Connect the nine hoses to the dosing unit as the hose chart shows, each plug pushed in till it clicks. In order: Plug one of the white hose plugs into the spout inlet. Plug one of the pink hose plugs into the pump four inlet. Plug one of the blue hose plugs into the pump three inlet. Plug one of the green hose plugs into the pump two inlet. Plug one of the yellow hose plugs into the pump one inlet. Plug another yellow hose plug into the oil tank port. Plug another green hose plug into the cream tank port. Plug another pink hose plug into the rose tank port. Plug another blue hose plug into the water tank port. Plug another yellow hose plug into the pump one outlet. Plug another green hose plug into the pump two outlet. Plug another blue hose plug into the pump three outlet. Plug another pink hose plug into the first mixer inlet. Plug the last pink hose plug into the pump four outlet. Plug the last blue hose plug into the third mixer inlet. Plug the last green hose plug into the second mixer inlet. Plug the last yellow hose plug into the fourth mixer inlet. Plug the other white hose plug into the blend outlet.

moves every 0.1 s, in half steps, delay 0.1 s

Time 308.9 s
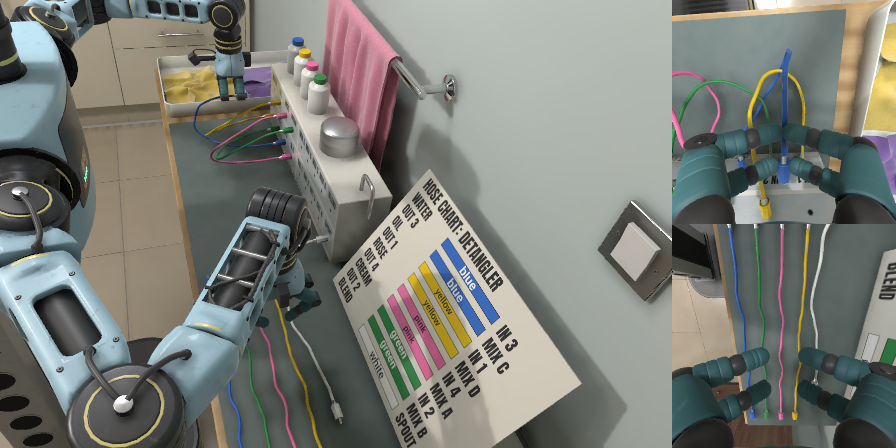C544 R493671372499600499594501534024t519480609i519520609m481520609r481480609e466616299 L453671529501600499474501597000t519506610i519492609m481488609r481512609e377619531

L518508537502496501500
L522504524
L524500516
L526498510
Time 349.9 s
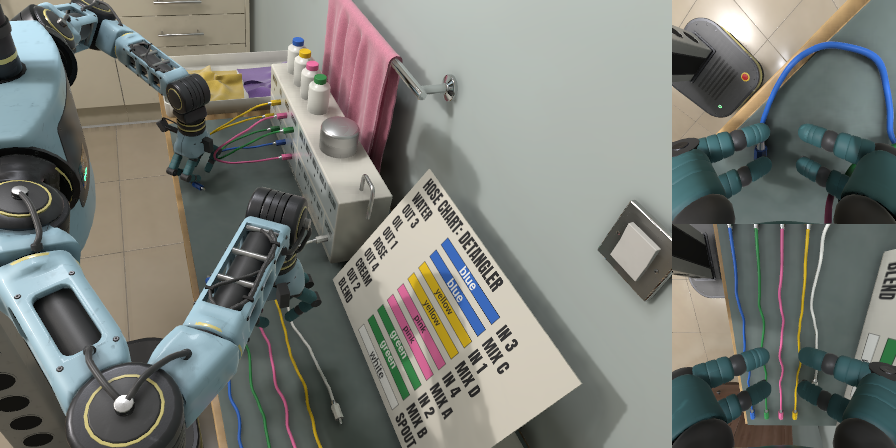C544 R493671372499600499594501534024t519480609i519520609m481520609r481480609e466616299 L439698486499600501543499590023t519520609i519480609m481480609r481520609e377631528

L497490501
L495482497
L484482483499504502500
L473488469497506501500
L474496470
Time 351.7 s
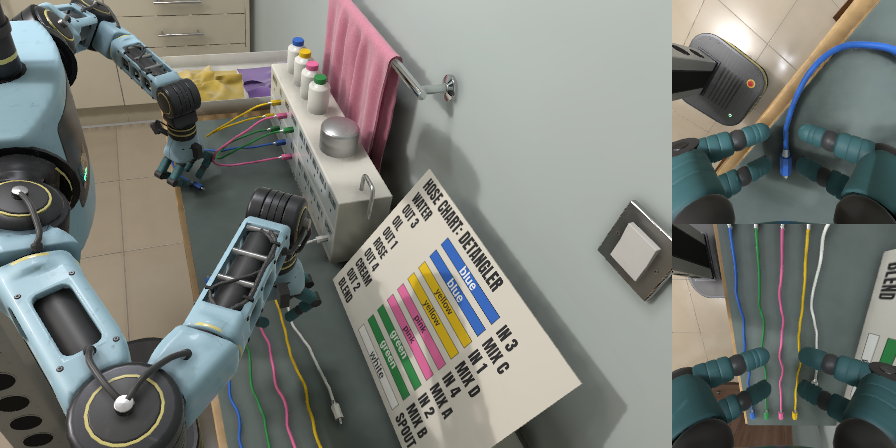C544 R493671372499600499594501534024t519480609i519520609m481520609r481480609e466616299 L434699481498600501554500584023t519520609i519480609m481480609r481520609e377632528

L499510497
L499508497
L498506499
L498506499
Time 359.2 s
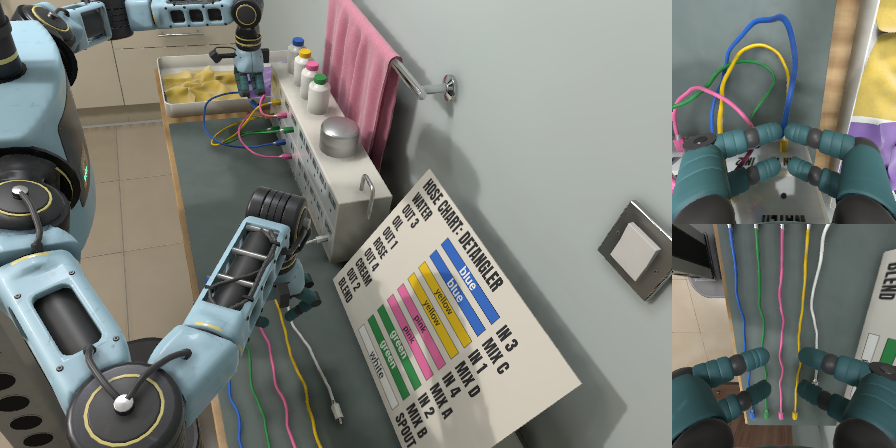C544 R493671372499600499594501534024t519480609i519520609m481520609r481480609e466616299 L463673538500600500468500595001t519508610i519491610m481489608r481511608e387627529

L501498498
hold
hold
hold
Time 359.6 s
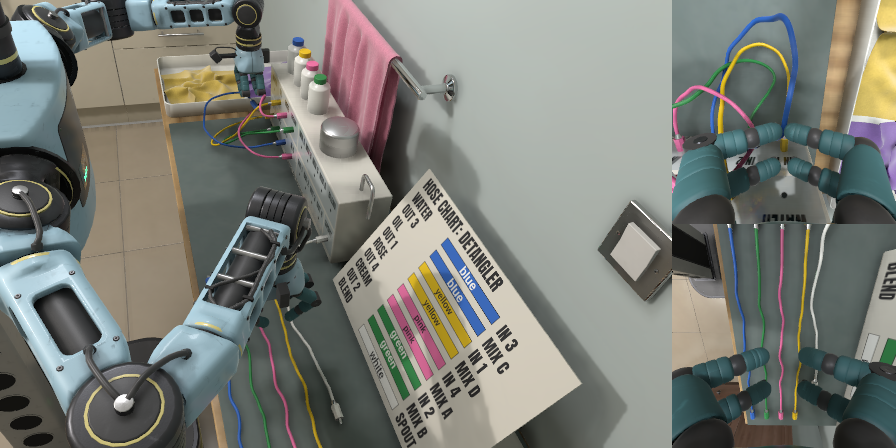C544 R493671372499600499594501534024t519480609i519520609m481520609r481480609e466616299 L463673538500600500468500595001t519508610i519491610m481489608r481511608e388627529

L486488491i500505497m500501500r500499500
L473474483500502500500r500498499
L456456466500506500500t500496497i500505496m500501499
L443444453500512500500m500501499
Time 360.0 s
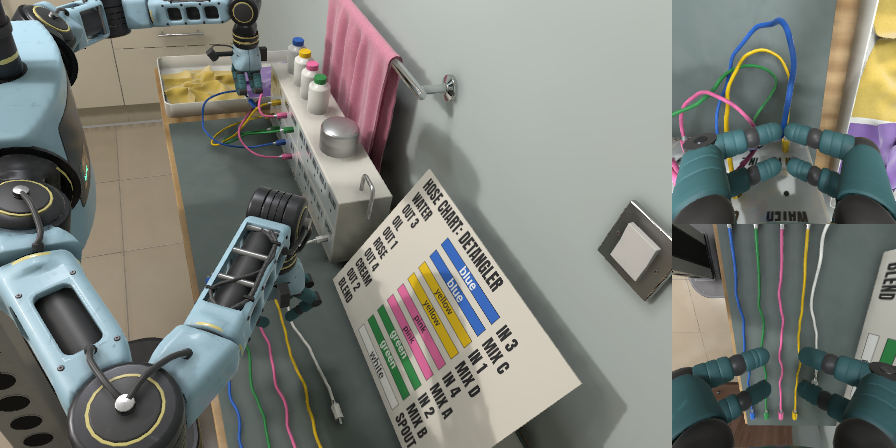C544 R493671372499600499594501534024t519480609i519520609m481520609r481480609e466616299 L461671537501600500469500595001t519508610i519491610m481490608r481510608e386626530

L435442436498522499500
L433444426497528501500i500505497
L445454429499530502500
L458466440499528502500
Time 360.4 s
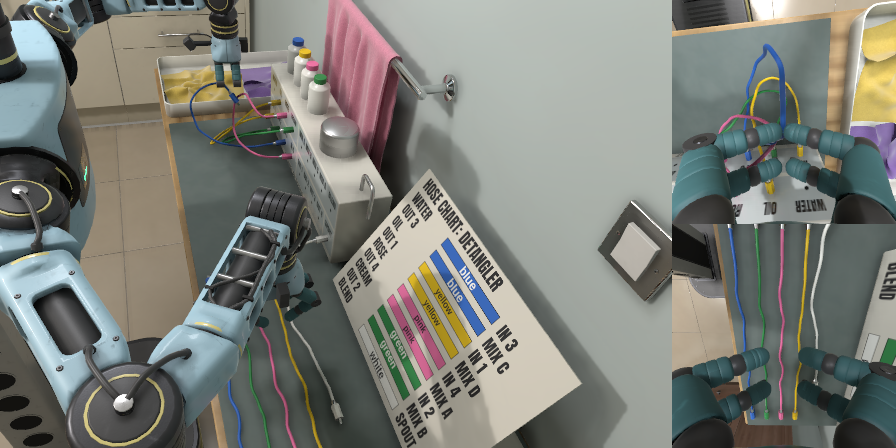C544 R493671372499600499594501534024t519480609i519520609m481520609r481480609e466616299 L451661526502600501481500598000t519507609i519491610m481491607r481509607e376619531

L476480462499520502500
hold
L494496495
L496498498497500501500
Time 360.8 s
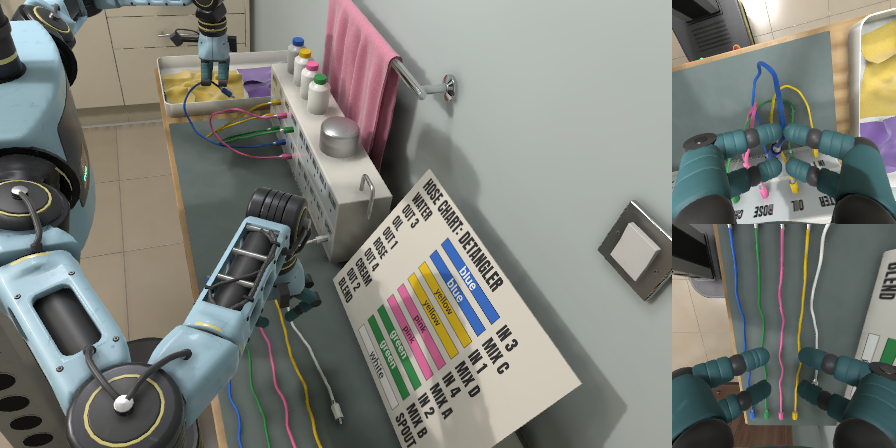C544 R493671372499600499594501534024t519480609i519520609m481520609r481480609e466616299 L447658520501600501492499600000t519507609i519491610m481491607r481509607e372616531

hold
hold
hold
hold
L495500493500506500500
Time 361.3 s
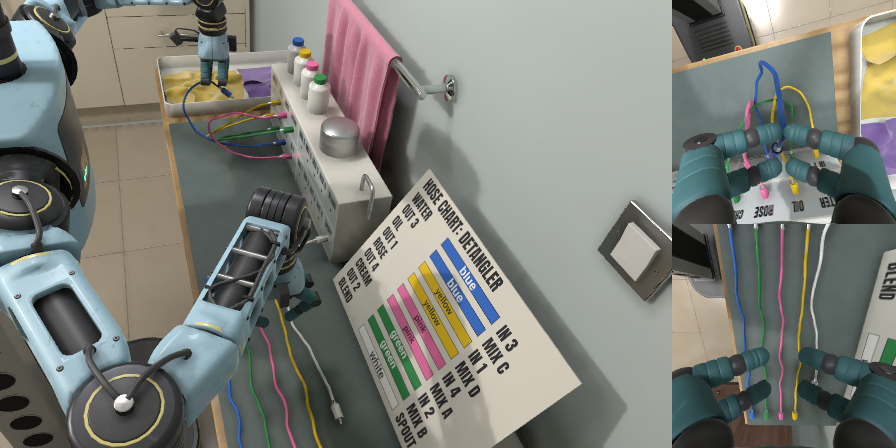C544 R493671372499600499594501534024t519480609i519520609m481520609r481480609e466616299 L447658520501600500491500600000t519507609i519491610m481491607r481509607e372616531

L491500487500510500500
L486500482500512500500
L484498479500514500500
L483498476500516500500
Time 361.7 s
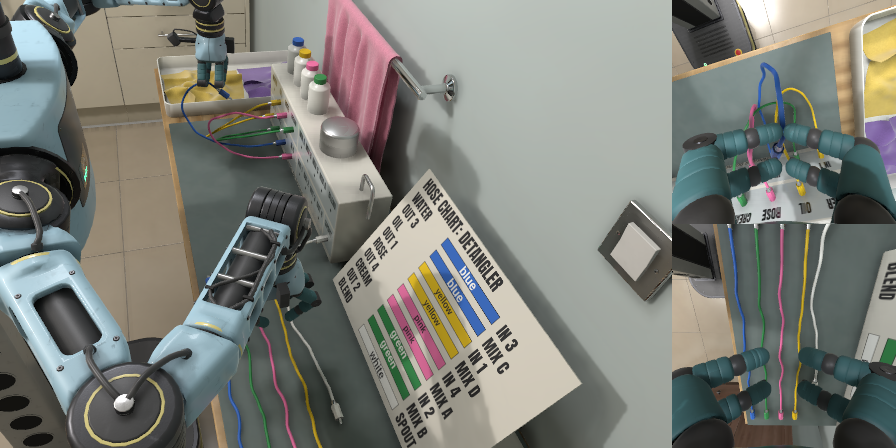C544 R493671372499600499594501534024t519480609i519520609m481520609r481480609e466616299 L445658518501600500497500600000t519507609i519491610m481491607r481509607e371615531

L484498473500518500500
L483498470500520500500
L481498465499522502500
L480498459499526502500
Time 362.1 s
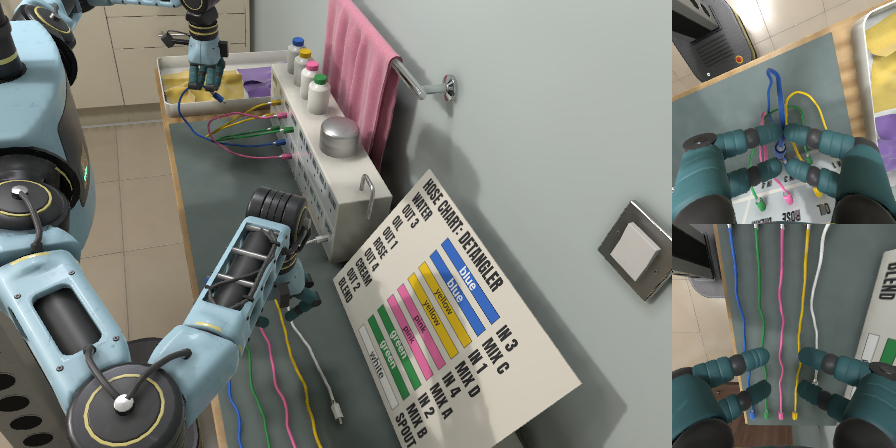C544 R493671372499600499594501534024t519480609i519520609m481520609r481480609e466616299 L443658513501600500507500600000t519507610i519491610m481491607r481509607e369614530

L481498456499528502500
L484498450500532500500
L488500446500534500500
L495500442500536500500
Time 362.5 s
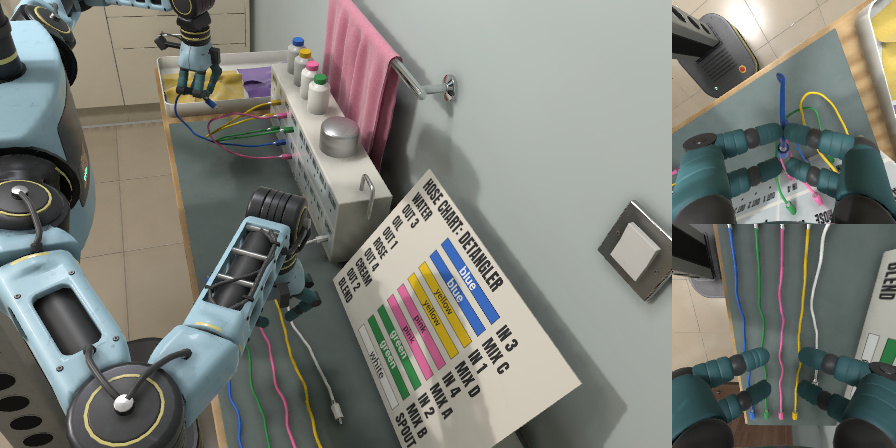C544 R493671372499600499594501534024t519480609i519520609m481520609r481480609e466616299 L440658506500600500524500597000t519507610i519491610m481491607r481509607e369613530

L503502439498538499500
L510514434498542499500e549534504
L515528427497544501500
L515544423499544502500
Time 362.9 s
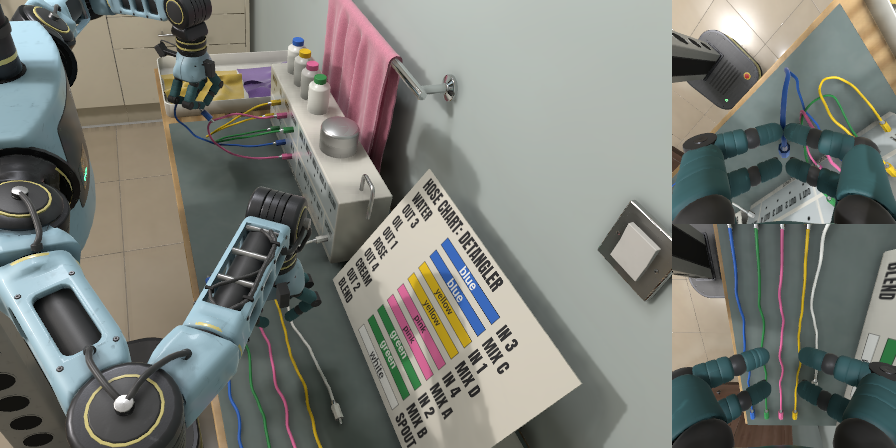C544 R493671372499600499594501534024t519480609i519520609m481520609r481480609e466616299 L441659495500600500546500589000t519507610i519491610m481491607r481509607e374617531

L516556421500544500500
L517566424500540500500
L519570427498534499500
L519568436498526499500
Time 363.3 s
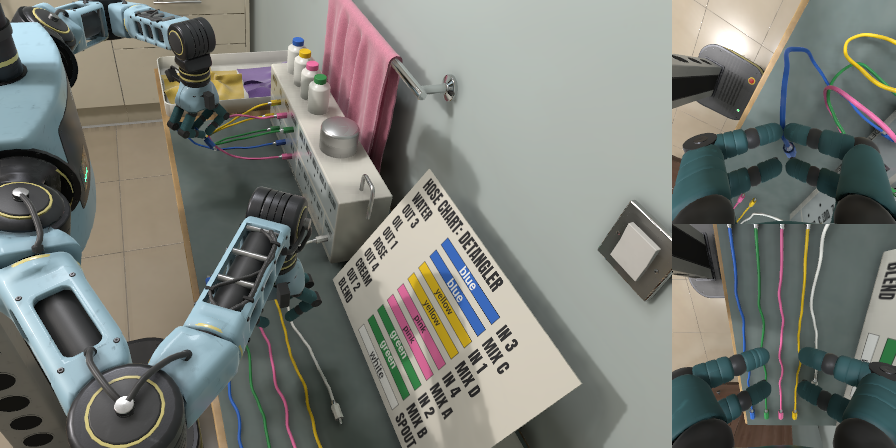C544 R493671372499600499594501534024t519480609i519520609m481520609r481480609e466616299 L444669482499600500567501574000t519507610i519491610m481491607r481509607e385627530

L522566444500522500500
L526566455501516498500
L529568463501514498500
L527564471501510498500
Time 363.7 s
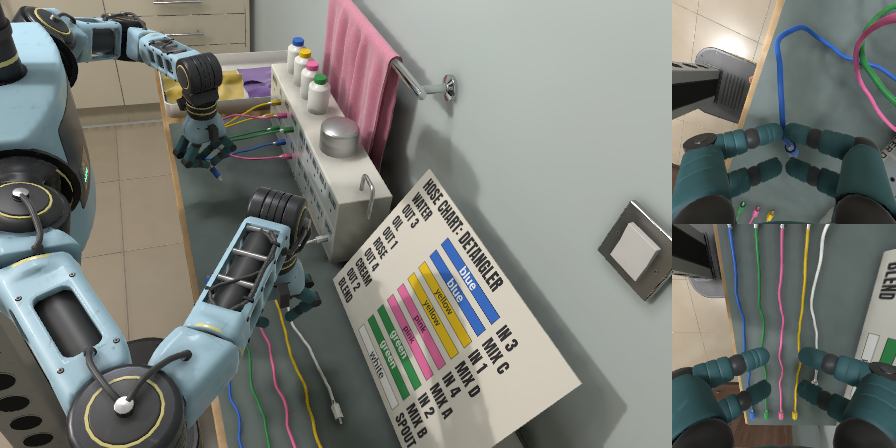C544 R493671372499600499594501534024t519480609i519520609m481520609r481480609e466616299 L449681472499600500576501565000t519507610i519491609m481491607r481509607e395636526

L523558475502508501500
L517548479
L513542482501504498500
L509534486
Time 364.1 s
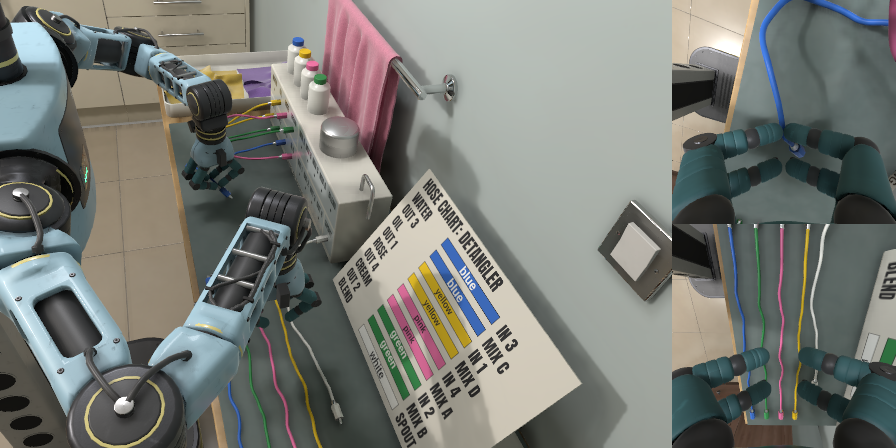C544 R493671372499600499594501534024t519480609i519520609m481520609r481480609e466616299 L453691468498600501579501561000t519507610i519491609m481491607r481509607e400642522

L506530487
L504526491500502500500
L503524490500502500500
L503516495
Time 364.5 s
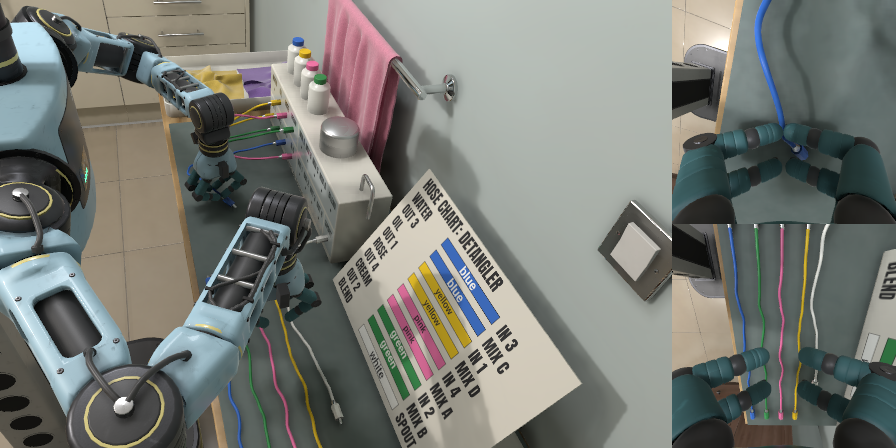C544 R493671372499600499594501534024t519480609i519520609m481520609r481480609e466616299 L454696466498600501580501560000t519507610i519491609m481491607r481509607e401645520

hold
hold
hold
hold
Lt500500499i500501498m500498501r500502501
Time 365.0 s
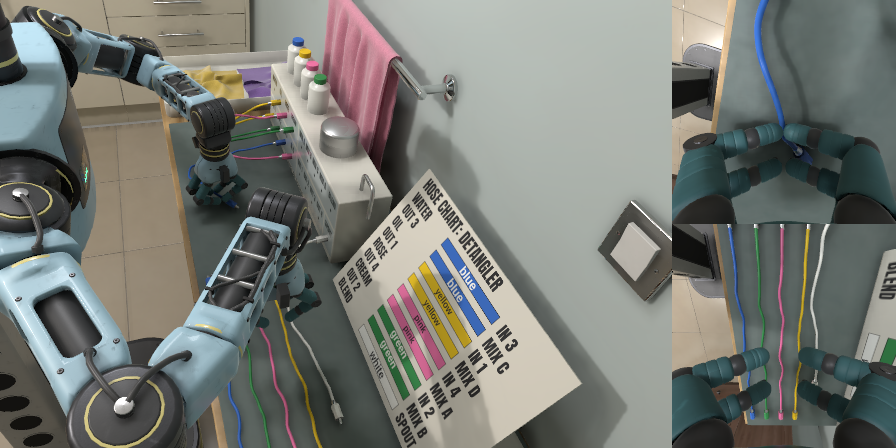C544 R493671372499600499594501534024t519480609i519520609m481520609r481480609e466616299 L455698465499600501580501560000t519507610i519491609m481491607r481509607e402646519

Lt500507500i500494500m500493502r500507502
Lt500512499i500490500m500490502r500510502
Lt500511500i500490500
hold
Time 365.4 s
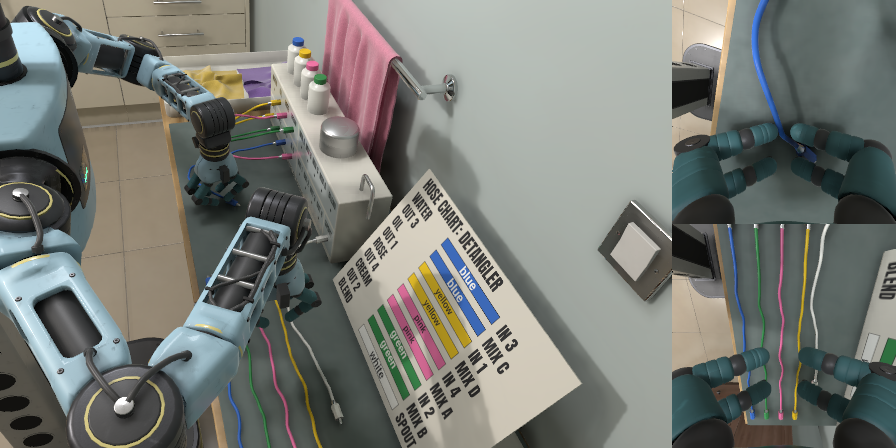C544 R493671372499600499594501534024t519480609i519520609m481520609r481480609e466616299 L455698465499600501580501560014t519516609i519485609m481484608r481516609e402646519

hold
Li500499500
hold
L496494498
L496490498
L498484499
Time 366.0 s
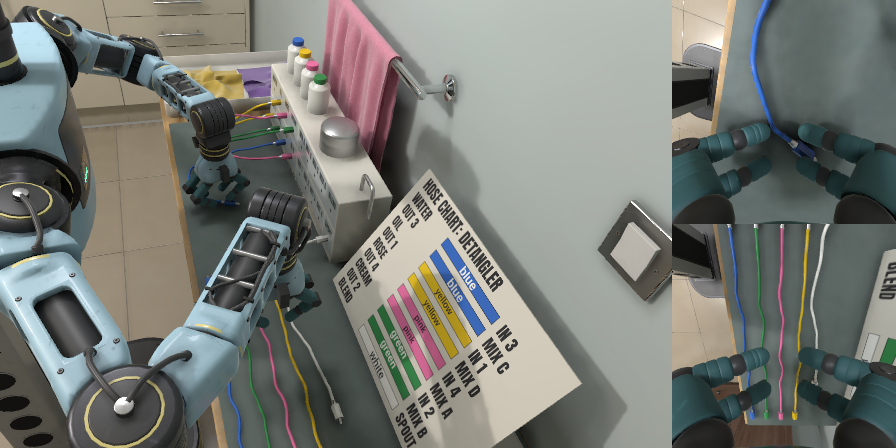C544 R493671372499600499594501534024t519480609i519520609m481520609r481480609e466616299 L455698465499600501580501560023t519520609i519480609m481481609r481519609e402646519

L498482499
L498482499
L498486499
L500490500
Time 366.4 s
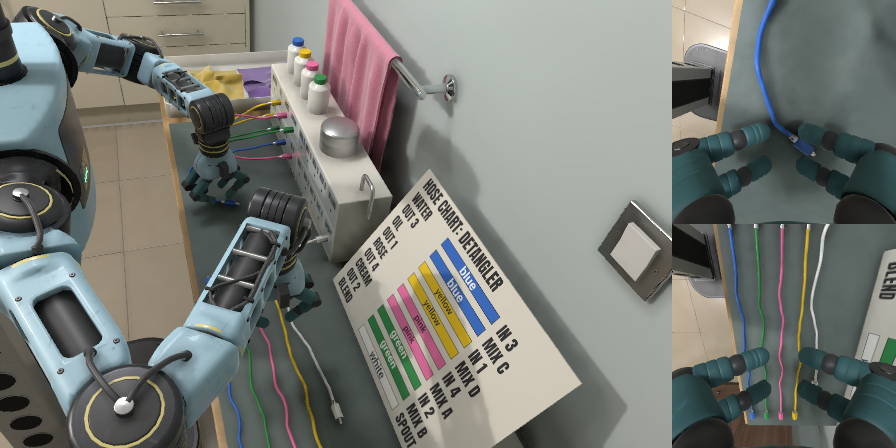C544 R493671372499600499594501534024t519480609i519520609m481520609r481480609e466616299 L454695465499600501580500560023t519520609i519480609m481481609r481519609e402645519

hold
hold
hold
L497500501500496500500
L497502501500490500500
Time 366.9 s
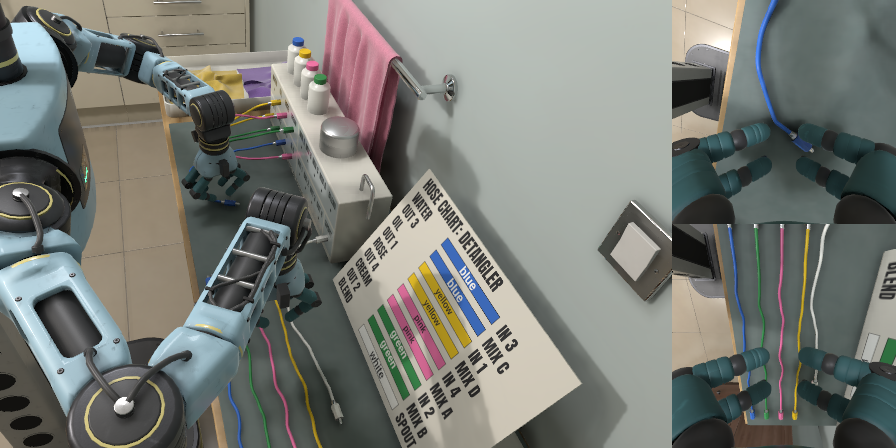C544 R493671372499600499594501534024t519480609i519520609m481520609r481480609e466616299 L455694465499600501580500560023t519520609i519480609m481481609r481519609e403645519

L497502501500484500500
L499502502500480500500
L500502500500474500500
L500504500500470500500
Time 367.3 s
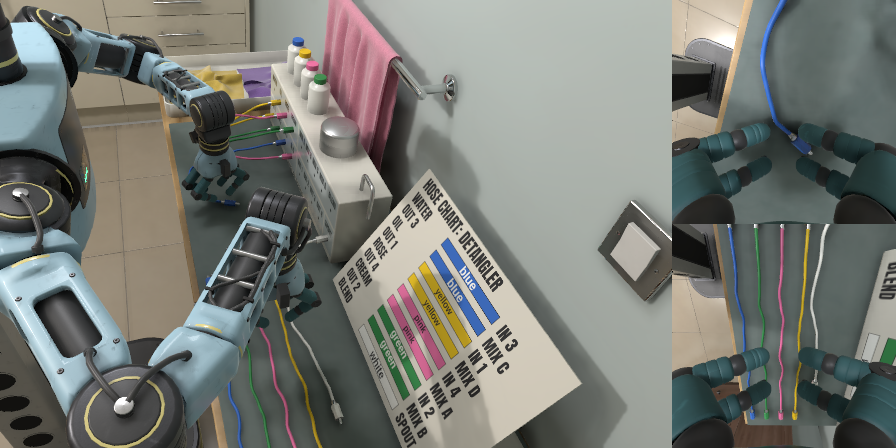C544 R493671372499600499594501534024t519480609i519520609m481520609r481480609e466616299 L455694465498600501575501566023t519520609i519480609m481481609r481519609e402645519

L497504501500464500500
L497502501499460497500
L498502504499456497500
L498502504500456500500
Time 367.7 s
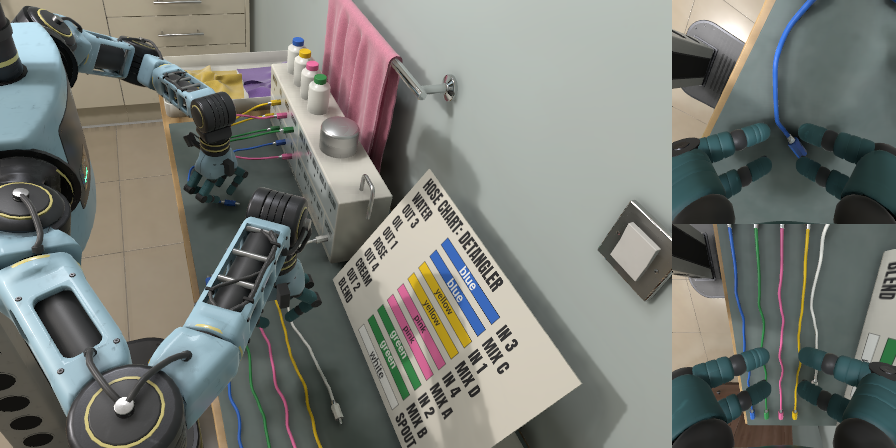C544 R493671372499600499594501534024t519480609i519520609m481520609r481480609e466616299 L455695465498600500560501580023t519520609i519480609m481481609r481519609e402646519

L498504504500456500500
L499502502500456500500
L497504501500460500500
L497504501500464500500
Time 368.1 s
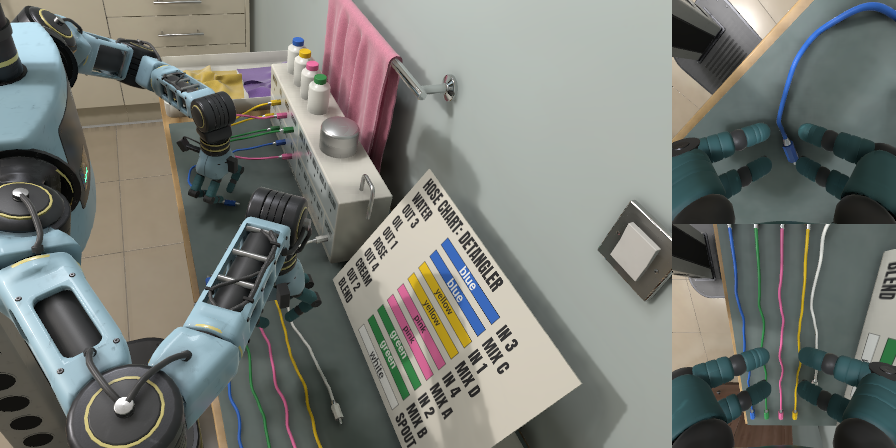C544 R493671372499600499594501534024t519480609i519520609m481520609r481480609e466616299 L455695466499600500537501593023t519520609i519480609m481481609r481519609e401648518

L499502502500468500500
L500500500500474500500
L500500500500478500500
L497502501500484500500
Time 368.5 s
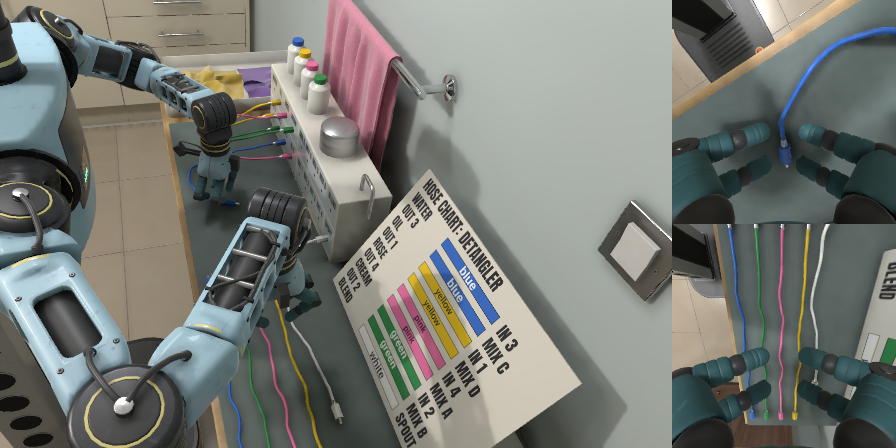C544 R493671372499600499594501534024t519480609i519520609m481520609r481480609e466616299 L455696466499600500518501598023t519520609i519480609m481481609r481519609e400649518

L497502501501490498500
L497500501
L498498499500498500500
hold
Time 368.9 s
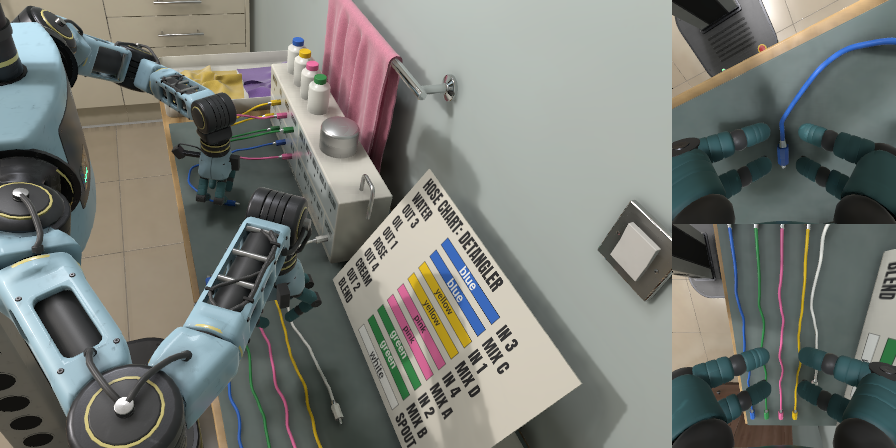C544 R493671372499600499594501534024t519480609i519520609m481520609r481480609e466616299 L454696466499600500511500599023t519520609i519480609m481481609r481519609e400649518

hold
L499500502
L497502501
L497508501500498500500
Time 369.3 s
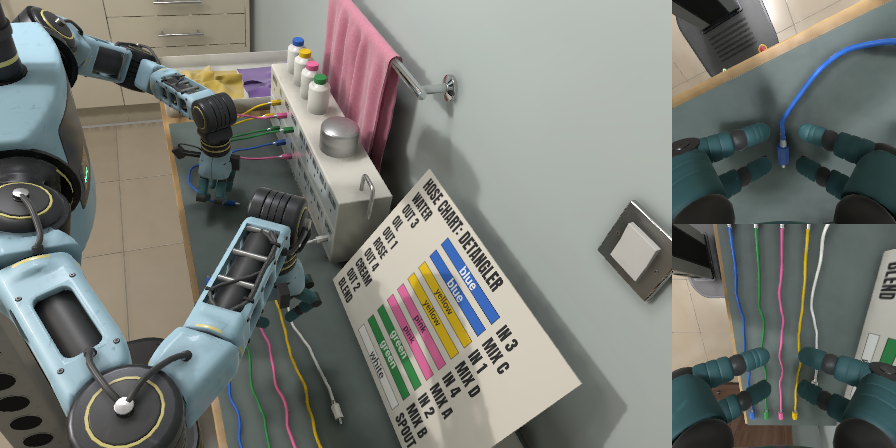C544 R493671372499600499594501534024t519480609i519520609m481520609r481480609e466616299 L455696466499600500510501599023t519520609i519480609m481481609r481519609e400649517

L496512498
L495514497501496498500
L495512497
L496512500
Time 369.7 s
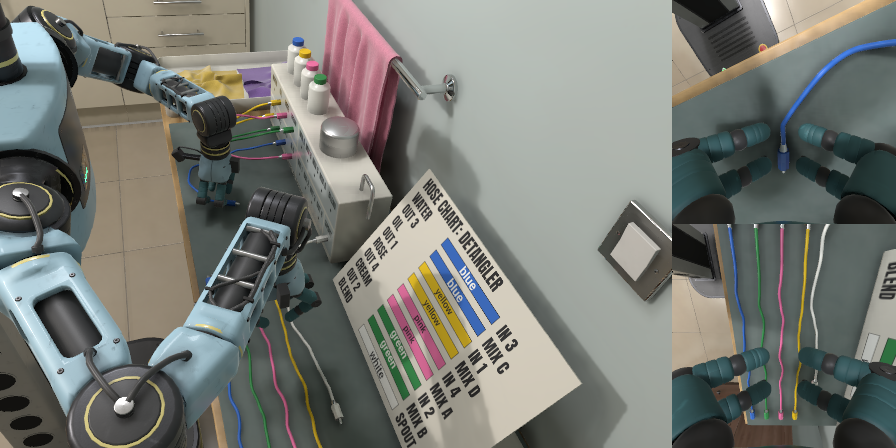C544 R493671372499600499594501534024t519480609i519520609m481520609r481480609e466616299 L454698466499600500509500600023t519520609i519480609m481481609r481519609e399650517

L497512501
L499512502
L500510500
L498508499
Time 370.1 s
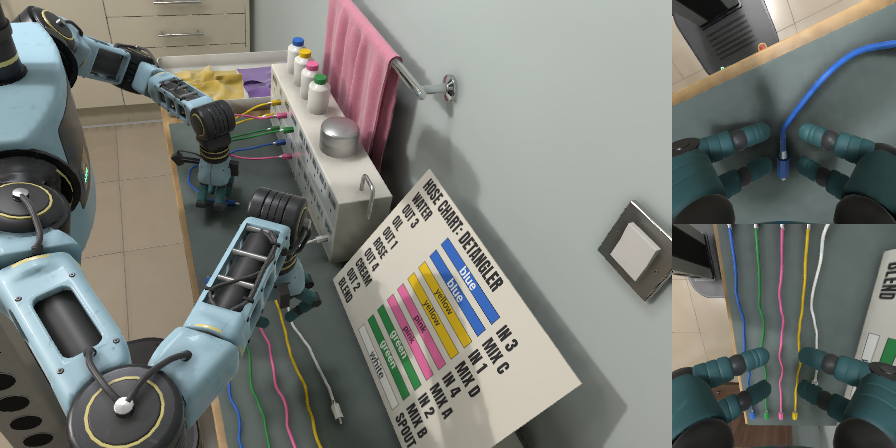C544 R493671372499600499594501534024t519480609i519520609m481520609r481480609e466616299 L454700466499600500508500600023t519520609i519480609m481481609r481519609e399650517

L498508499
L498508499
hold
L498504499
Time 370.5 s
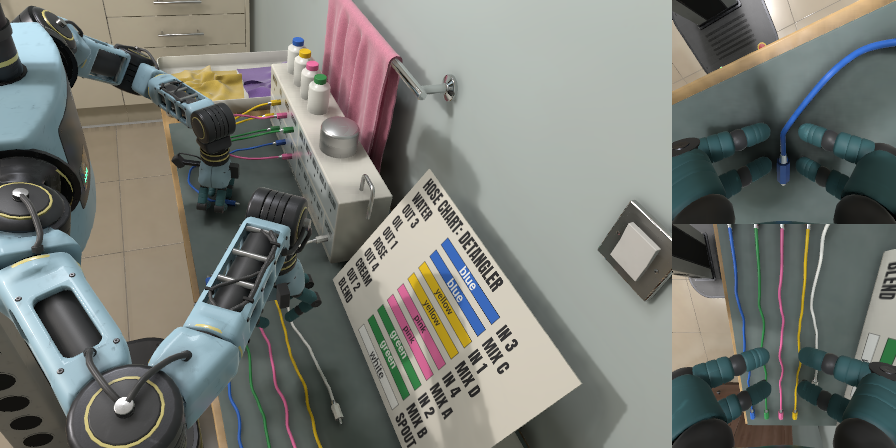C544 R493671372499600499594501534024t519480609i519520609m481520609r481480609e466616299 L454702466499600500508500600023t519520609i519480609m481481609r481519609e398651517

L497504501
L497504501
L497504501
L497500501
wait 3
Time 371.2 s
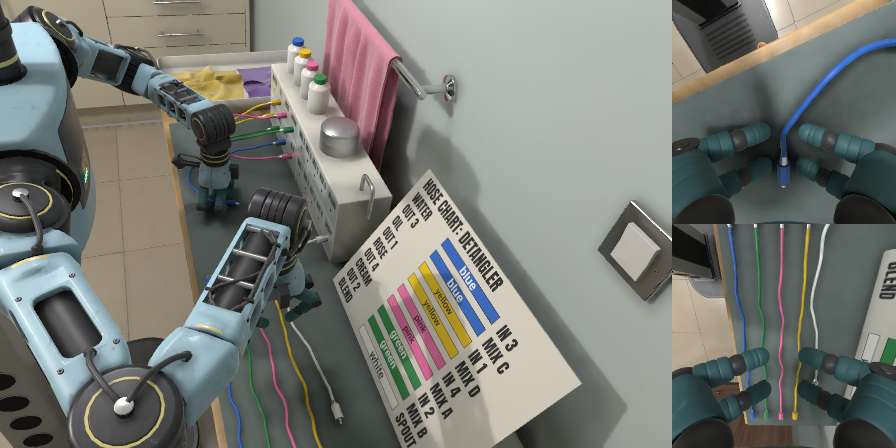C544 R493671372499600499594501534024t519480609i519520609m481520609r481480609e466616299 L454702466499600500508500600023t519520609i519480609m481481609r481519609e398651517

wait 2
Lt500495500i500505500m500505501r500495501
Lm500505500r500495500
Lt500495500i500505500r500495500
Lt500495500i500505500m500505500r500495500
Lt500495500i500505500m500505500r500495500
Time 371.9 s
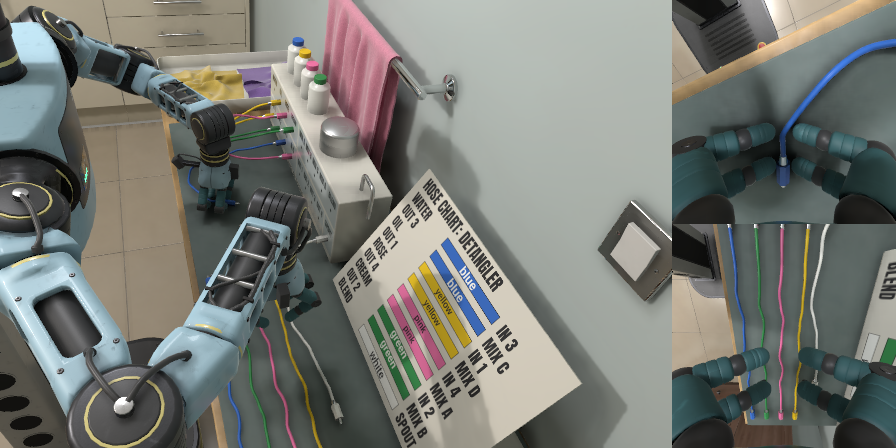C544 R493671372499600499594501534024t519480609i519520609m481520609r481480609e466616299 L454702466499600500508500600013t519515609i519485609m481485609r481515609e398651517

Lt500495500i500505500m500502500r500495500
L498502499t500495500i500505500m500499500r500501500
Lt500495500i500505500
L498502499t500494500i500505500
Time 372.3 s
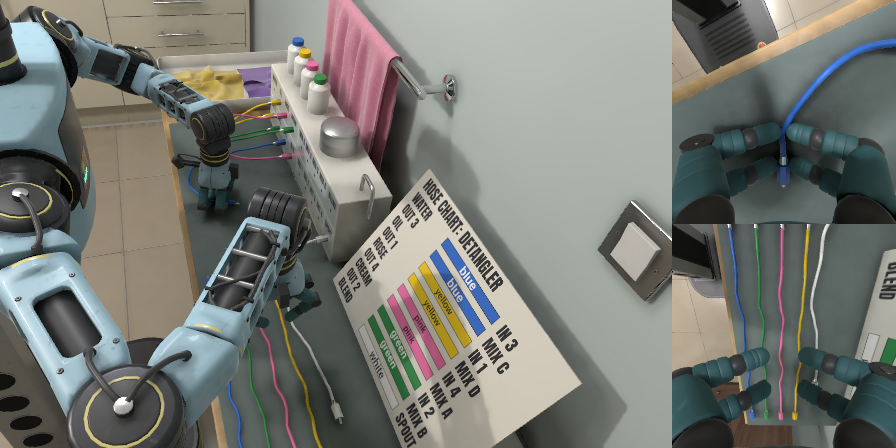C544 R493671372499600499594501534024t519480609i519520609m481520609r481480609e466616299 L454702466500600500508500600003t519509610i519490610m481486609r481513609e398651517

Lt500496499i500501499
Lt500498497i500504497m500504498r500496498
Lt500497496i500506496m500505497r500494497
L498500499t500497497
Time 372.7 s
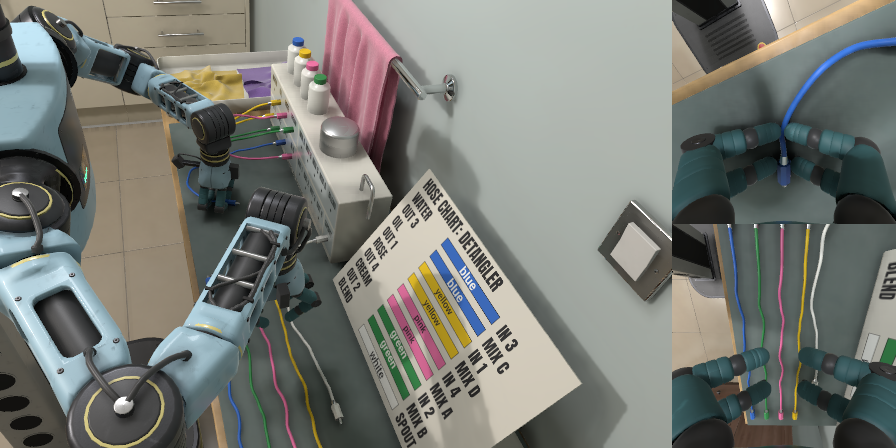C544 R493671372499600499594501534024t519480609i519520609m481520609r481480609e466616299 L454702466499600500508500600002t519508610i519490610m481487609r481513609e398651517

Lm500504498
Li500505497
hold
hold
L498492499
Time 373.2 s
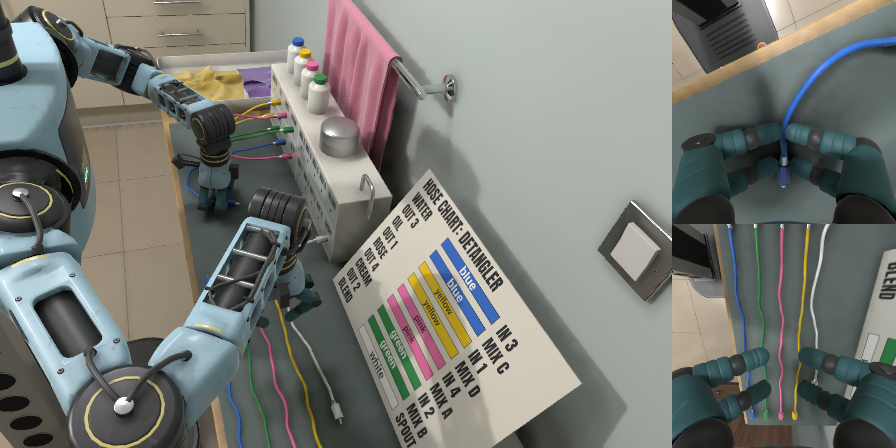C544 R493671372499600499594501534024t519480609i519520609m481520609r481480609e466616299 L454702466499600500508500600001t519508609i519491609m481487609r481513609e398651517

L498482499
L497476501
L496472500
L495466502
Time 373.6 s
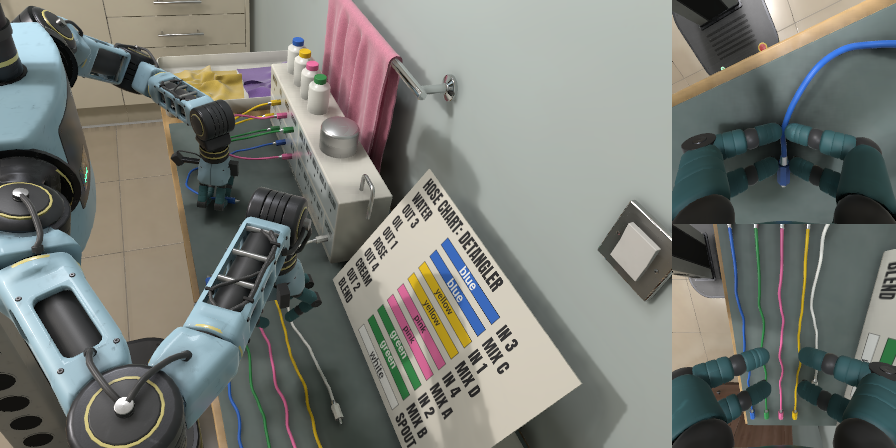C544 R493671372499600499594501534024t519480609i519520609m481520609r481480609e466616299 L454699466499600500508500600001t519508609i519491609m481487609r481513609e399650517

L496458500
L496450500
L496442503500498500500
L496434503500496500500e518468513
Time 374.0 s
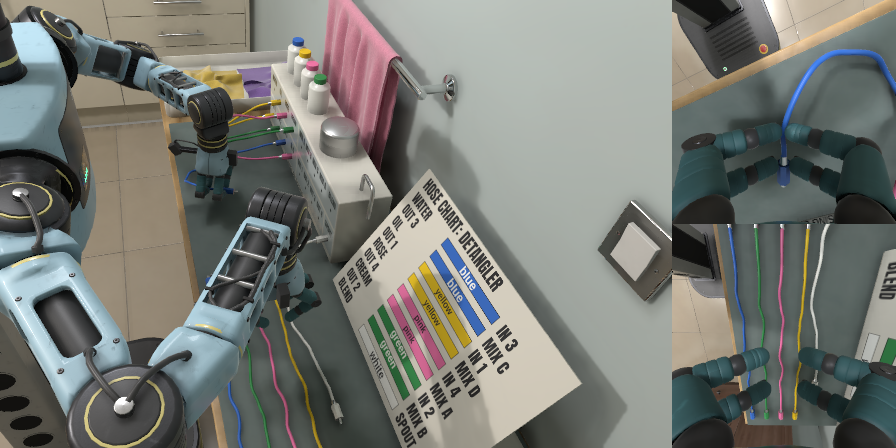C544 R493671372499600499594501534024t519480609i519520609m481520609r481480609e466616299 L453692466500600500508500600001t519508609i519491609m481487609r481513609e399649518

L496426505e523450522
L496422505500496500500e525436527
L496420509500494500500e520430527
L496420518500492500500e509424528
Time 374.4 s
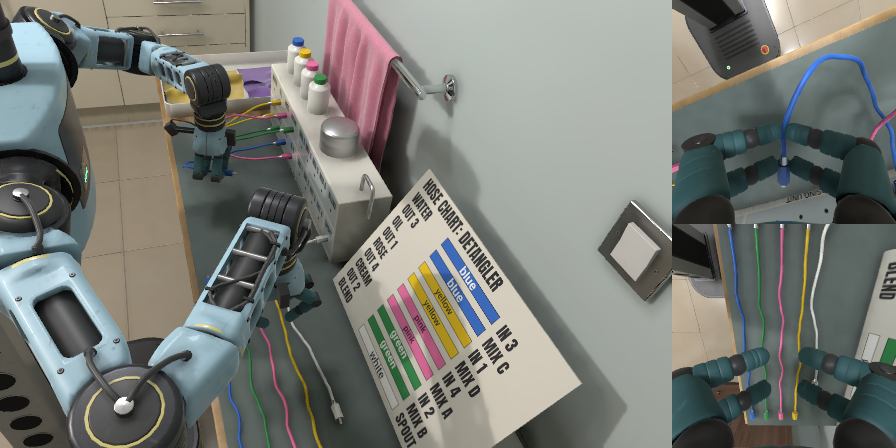C544 R493671372499600499594501534024t519480609i519520609m481520609r481480609e466616299 L453680467500600500506500600001t519508609i519491609m481487609r481513609e403641521

L492422531500492500500
L485420555499490502500
L481422577499488502500
L477434600499486502500
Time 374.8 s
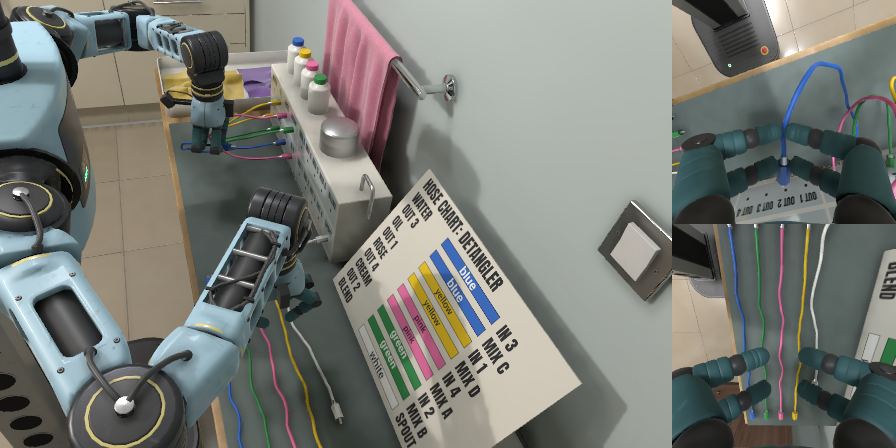C544 R493671372499600499594501534024t519480609i519520609m481520609r481480609e466616299 L452666473500600500500500600001t519508609i519491609m481487609r481513609e402630526

L473450611500486500500
L473470616500486500500
L478484616500484500500
L485496619502484501500
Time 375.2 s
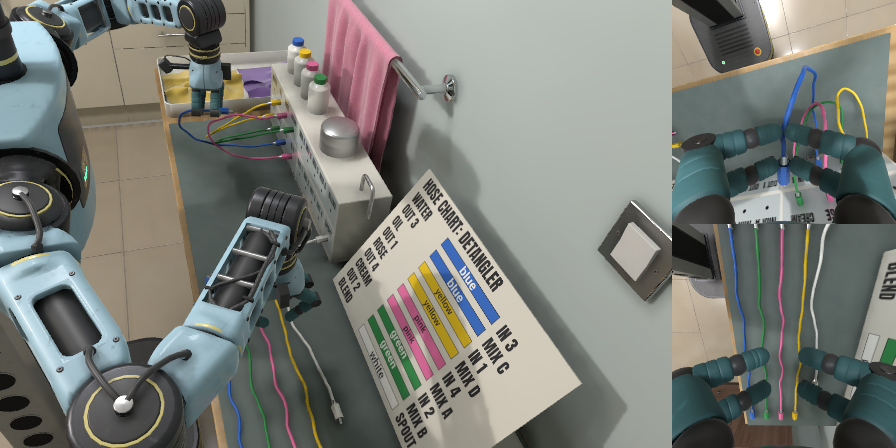C544 R493671372499600499594501534024t519480609i519520609m481520609r481480609e466616299 L448658492501600499492501600001t519508609i519491609m481487608r481513609e387621531

L491500620502482501500
L494502615502484501500
L499504608502484501500
L503514601503484499500
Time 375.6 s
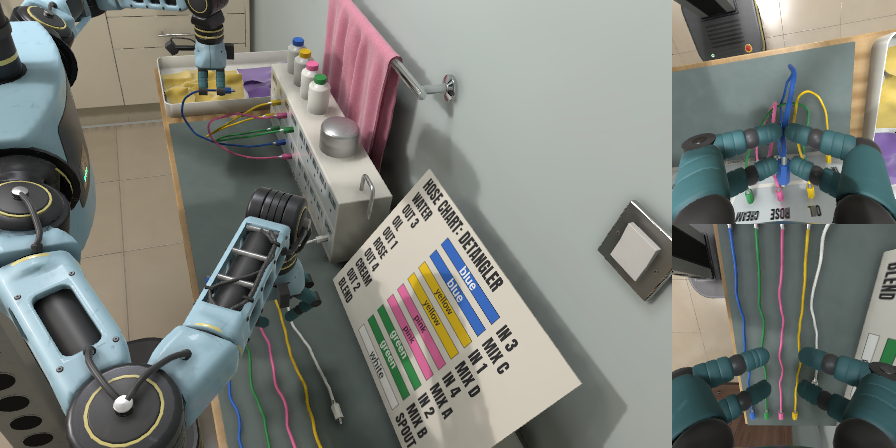C544 R493671372499600499594501534024t519480609i519520609m481520609r481480609e466616299 L446658512500600499482501598001t519508609i519491609m481487608r481513609e374616531

L505526596503486499500
L510540585503486499500
L516548574503488499500
L523552553502490501500
